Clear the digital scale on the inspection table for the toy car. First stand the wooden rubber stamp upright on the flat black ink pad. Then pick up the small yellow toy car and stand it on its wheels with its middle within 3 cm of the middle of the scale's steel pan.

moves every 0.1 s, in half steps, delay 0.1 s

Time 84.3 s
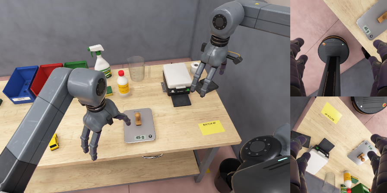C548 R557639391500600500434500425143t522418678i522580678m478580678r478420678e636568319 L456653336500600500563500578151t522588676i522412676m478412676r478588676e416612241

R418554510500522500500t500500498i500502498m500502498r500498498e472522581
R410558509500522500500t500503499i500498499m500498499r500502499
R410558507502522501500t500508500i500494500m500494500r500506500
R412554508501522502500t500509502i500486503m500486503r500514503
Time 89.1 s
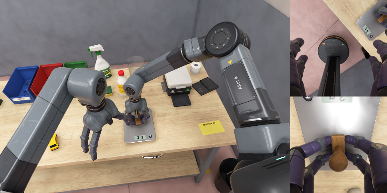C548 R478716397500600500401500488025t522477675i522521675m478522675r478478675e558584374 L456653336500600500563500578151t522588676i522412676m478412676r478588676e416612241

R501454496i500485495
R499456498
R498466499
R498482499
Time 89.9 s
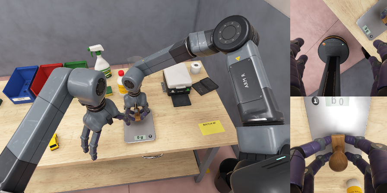C548 R478706397500600500401500488025t522477675i522521675m478522675r478478675e561579371 L456653336500600500563500578151t522588676i522412676m478412676r478588676e416612241

R509456505500496500500e528488496
R525440515500494500500e547486495
R546438528500492500500
R567444540500492500500
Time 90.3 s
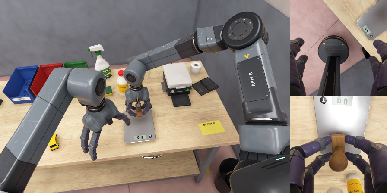C548 R482696399500600500401500485025t522477675i522521675m478522675r478478675e567577371 L456653336500600500563500578151t522588676i522412676m478412676r478588676e416612241

R582456547499492498500
R587470552499494498500
R588480557501494498500
R590488555501494498500e575526493
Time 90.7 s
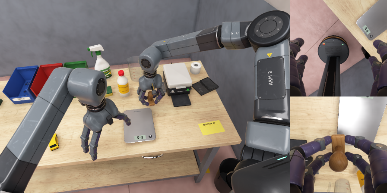C548 R500688410500600500402500479025t522477675i522521675m478522675r478478675e585576369 L456653336500600500563500578151t522588676i522412676m478412676r478588676e416612241

R595494555501494498500e573530492
R596500555499496498500
R592502556501496498500
R587500559501494498500
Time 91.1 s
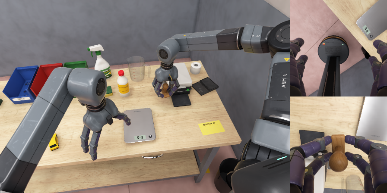C548 R520687422499600500403499475025t522477675i522521675m478522675r478478675e601583367 L456653336500600500563500578151t522588676i522412676m478412676r478588676e416612241

R585498560501494498500
R586496562501494498500
R588496561501494498500
R591498560501494498500
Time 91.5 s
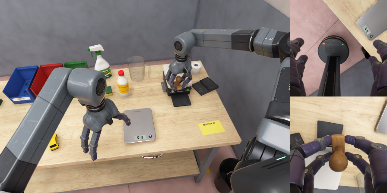C548 R538686435499600500404499471025t522477675i522521675m478522675r478478675e610588365 L456653336500600500563500578151t522588676i522412676m478412676r478588676e416612241

R591502558501494498500
R590502557501494498500
R590502557501496498500
R592502556501496498500
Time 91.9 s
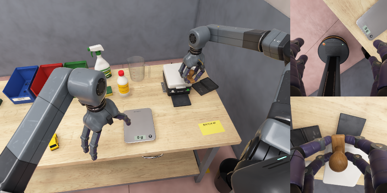C548 R558687448499600499406499466025t522477675i522521675m478522675r478478675e615592363 L456653336500600500563500578151t522588676i522412676m478412676r478588676e416612241

R593506554501494498500
R591510553501494498500
R586514554502494499500
R577524550502492499500
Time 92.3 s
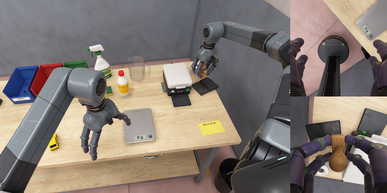C548 R578688460499600499407499462025t522477675i522521675m478522675r478478675e617597364 L456653336500600500563500578151t522588676i522412676m478412676r478588676e416612241

R568534545501492498500
R551540533501494498500e492550514
R530540519e498540506
R518536511503498497500e496526507
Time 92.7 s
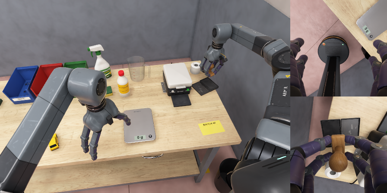C548 R591696469499600499409499458025t522477675i522521675m478522675r478478675e615608367 L456653336500600500563500578151t522588676i522412676m478412676r478588676e416612241

R518534511502496499500e490514507
R516536511e482504511
R512546510501496498500e475498514
R506554508e473498513
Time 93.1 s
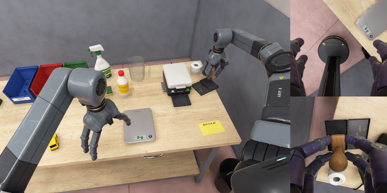C548 R595704471500600500410500456025t522477675i522521675m478522675r478478675e613611369 L456653336500600500563500578151t522588676i522412676m478412676r478588676e416612241

R505556506502496501500e473500515
R503546503e481502509
R500532500502500501500
R501522498
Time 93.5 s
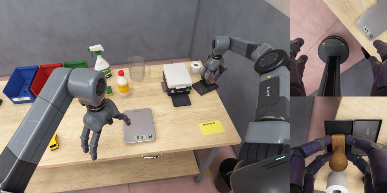C548 R596715472500600500411500454025t522477675i522521675m478522675r478478675e607611372 L456653336500600500563500578151t522588676i522412676m478412676r478588676e416612241

R501514498
R500506500
hold
hold
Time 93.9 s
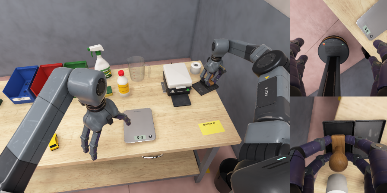C548 R596718471500600500411500454025t522477675i522521675m478522675r478478675e606612373 L456653336500600500563500578151t522588676i522412676m478412676r478588676e416612241

hold
hold
Rt500508497i500487496m500486495r500515495 L484508504502502501500
Rt500504499i500494498m500494498r500506498 L466518511503506503500t500496500i500504500m500504500r500496500
R500498500t500499500i500501500m500501500r500499500 L442528514503508503500t500495501i500507502m500507502r500493502
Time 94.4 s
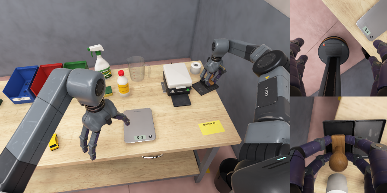C548 R596718471500600500411500454025t522477675i522522675m478522675r478478675e606612373 L454655337499600501564500577151t522587676i522412676m478412676r478588676e416612241

R500496500t500498500i500502500m500502500r500498500 L426534518505510504500t500487503i500520505m500520505r500480505
R498486499t500497500i500503500m500503500r500497500 L414542523507512504500t500497500i500504500m500504500r500496500
R496472499t500496500i500504500m500503500r500496500 L414546525508512507500t500500499i500499498m500499498r500501498
R498454499t500490500i500511500m500511500r500489500e520492489 L418546524508512507500t500502498i500496497m500496497r500504497
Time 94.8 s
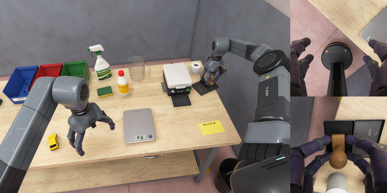C548 R596716472500600500411500454031t522474675i522524675m478525675r478475675e607612373 L437663342497600505570499571134t522579677i522425678m478425678r478575678e414615238

R501438498t500488501i500514501m500514501r500487501 L422544523508512507500t500495499i500500498m500500498r500500498
R501432498 L427538521507510506500i500503499m500503499r500497499
R501432498t500495500r500494500 L428534519507510504500t500495500i500504500m500504500r500496500
R499430496e509472490 L425532520509510505500t500497500i500505500m500505500r500495500
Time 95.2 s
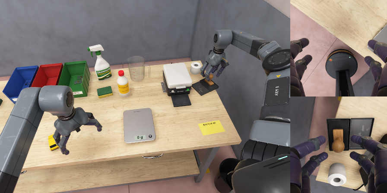C548 R596703472500600501411500454056t522462676i522538676m478538676r478462676e611610370 L421672347494599509576499565131t522575676i522424676m478424676r478576676e414618236

R500424494e507464490 L420540523508510507500i500505500m500505500r500495500
R499424496i500501500 L418544524508512507500t500492500i500505500m500505500r500495500
R501440498 L417546522508512507500t500498500i500505500m500505500r500495500
R500462500 L415544519508512507500t500493500i500505500m500505500r500495500
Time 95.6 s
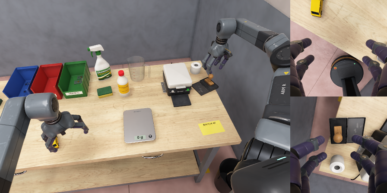C548 R596687471500600501411500454059t522461676i522539676m478539676r478461676e613603368 L403681352491598515581498558119t522569676i522430676m478430676r478570676e414622236

R500484500 L415542521508512507500t500494500i500505500m500505500r500495500
R500496500 L412542524508512507500t500491500i500505500m500505500r500495500
L410542524508512507500i500505500m500505500r500495500
L414546525508512507500t500494500i500505500m500505500r500495500
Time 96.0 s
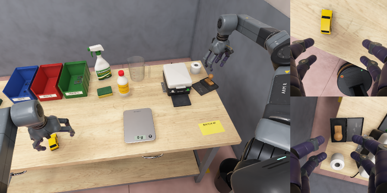C548 R596684471500600500411500454059t522461676i522539676m478539676r478461676e613601368 L384690357490597521587498550105t522561676i522436676m478436676r478564676e415626239

L424550526508512507500t500495500i500505500m500505500r500495500
L441552523508510507500t500501500i500505500m500505500r500495500
L465546513507506506500t500501500i500505500m500505500r500495500
L484534504505504504500t500500499i500504500m500504500r500496500
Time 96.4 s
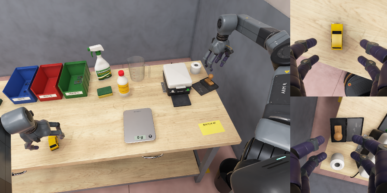C548 R596684471500600500411500454059t522461676i522539676m478539676r478461676e613601368 L369701362488596527591499542096t522558676i522442676m478442676r478558676e420631247

L496518499t500497500
Lt500499500i500503500m500503500r500497500
L502498501t500494501i500512500m500512500r500488500
Lt500499500i500502500m500502500r500498500
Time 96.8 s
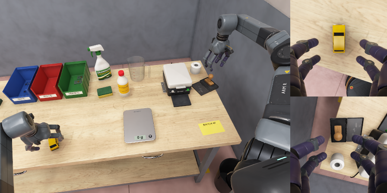C548 R596684471500600500411500454059t522461676i522539676m478539676r478461676e613601368 L367704362488595528591499541090t522556676i522446676m478446676r478554676e421633248

Li500497500m500497500r500503500
L500500500
L500502500
L499518504500498500500
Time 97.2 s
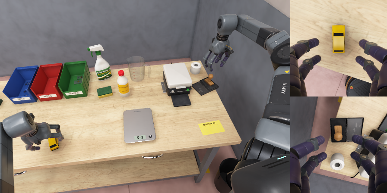C548 R596684471500600500411500454059t522461676i522539676m478539676r478461676e613601368 L368704362488595528591500541089t522555676i522446676m478446676r478554676e420633248

L497540512500496500500t500497500i500503500m500503500r500497500
L496554513t500489500i500511500m500511500r500489500
L496556513499498502500t500488500i500512500m500512500r500488500
L495544511t500499500i500501500m500501500r500499500
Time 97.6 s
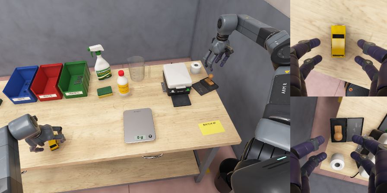C548 R596684471500600500411500454059t522461676i522539676m478539676r478461676e613601368 L367713364487595528590499543076t522548676i522452676m478452676r478548676e424635252

L498532508t500496499i500507499m500507499r500493499
L499516504t500495500i500505500m500505500r500495500
L499506502i500508499m500508499r500492499
Lt500499501i500501501m500501501r500499501
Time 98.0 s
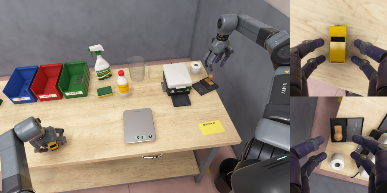C548 R596684471500600500411500454059t522461676i522539676m478539676r478461676e613601368 L367719366487595528590500543063t522541676i522459675m478459675r478541675e429638258

Lt500497500i500504500m500504500r500496500
Lt500498500i500501501m500501501r500499501
Lt500490500i500509500m500509500r500491500
Lt500488500i500512500m500512500r500488500
Lt500488500i500512500m500512500r500488500
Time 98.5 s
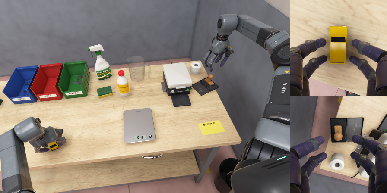C548 R596684471500600500411500454059t522461676i522539676m478539676r478461676e613601368 L366719366486595528590500543054t522537676i522464676m478464676r478536676e429638258

Lt500492500
Lt500497498i500505498m500506498r500494498
Lt500494497i500511496m500513495r500487495
Lt500491496i500515494m500518493r500482493
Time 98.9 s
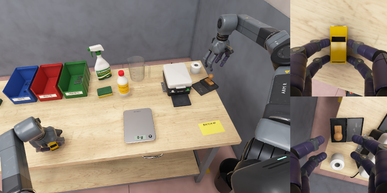C548 R596684471500600500411500454059t522461676i522539676m478539676r478461676e613601368 L366719366486595528590500543033t522525676i522473676m478471677r478529677e429638258

hold
hold
L501490498
L502482499i500512496
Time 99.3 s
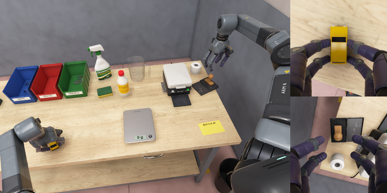C548 R596684471500600500411500454059t522461676i522539676m478539676r478461676e613601368 L366719366486595528590500544030t522525675i522475675m478473675r478528676e429638258

L501468498
L499458498
L498458499
L500466500
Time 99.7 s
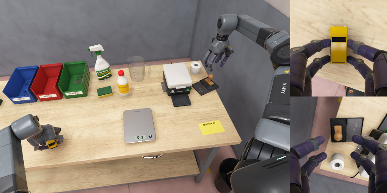C548 R596684471500600500411500454059t522461676i522539676m478539676r478461676e613601368 L366713366486595528590500544030t522525675i522475675m478473675r478528675e426636255

L500478500
hold
hold
L523498507
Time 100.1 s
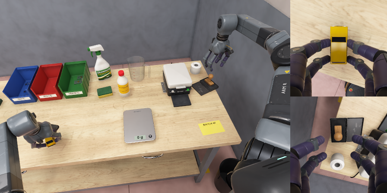C548 R596684471500600500411500454059t522461676i522539676m478539676r478461676e613601368 L366708366486595528590500544030t522525675i522475675m478473675r478528675e425634255

L548496514
L572494517
L588492519
L604490522
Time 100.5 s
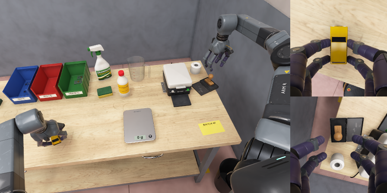C548 R596684471500600500411500454059t522461676i522539676m478539676r478461676e613601368 L375708368486595528590500544030t522525675i522475675m478473675r478528675e423634252

L610490524
L612490524
L609492526
L605492526
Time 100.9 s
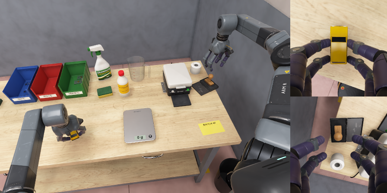C548 R596684471500600500411500454059t522461676i522539676m478539676r478461676e613601368 L399706373486595528590501544030t522525675i522475675m478473675r478528675e422633250

L602494528
L600492527
L601490525
L602490523
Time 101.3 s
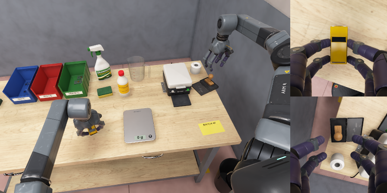C548 R596684471500600500411500454059t522461676i522539676m478539676r478461676e613601368 L421705380486595528590500544030t522525675i522475675m478473675r478528675e426632255

L604494522
L605492524
L604488528
L604486530
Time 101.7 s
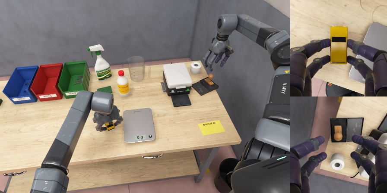C548 R596684471500600500411500454059t522461676i522539676m478539676r478461676e613601368 L444703385486595528590500544030t522525675i522475675m478473675r478528675e432631263

L602488528
L603494524
L598504520
L580528517
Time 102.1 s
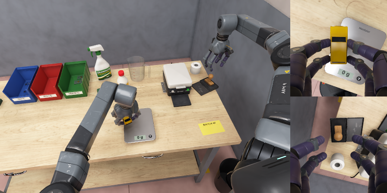C548 R596684471500600500411500454059t522461676i522539676m478539676r478461676e613601368 L467701391486595528590500544030t522525675i522475675m478473675r478528675e442629272

L557550512
L529552506
L510538503
L499526498
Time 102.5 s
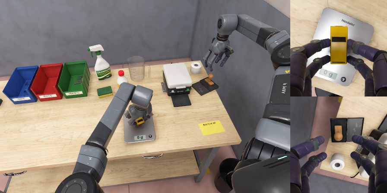C548 R596684471500600500411500454059t522461676i522539676m478539676r478461676e613601368 L480709394486595527590501544030t522525675i522475675m478473675r478528675e451633278

L497520497
L497512497
hold
L500498500
